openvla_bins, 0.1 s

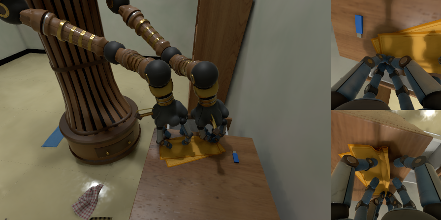R 42 110 674, 23 78 58, 63 -57 52, 61, tips 0 -41 179, 40 0 179, 0 39 179, -39 0 179. L 188 108 682, 25 76 60, -67 58 -46, 2, tips 0 11 180, 12 3 182, -1 -11 182, -14 -3 180. Camera 817, 1 -79 -62

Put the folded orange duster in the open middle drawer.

128 125 125 128 128 128 113 128 128 128 132 129 128 128 129 128 127 128 128 128 128 128 128 128 128 0 128 128 128 128 128 128 128 128 128 128 128 128
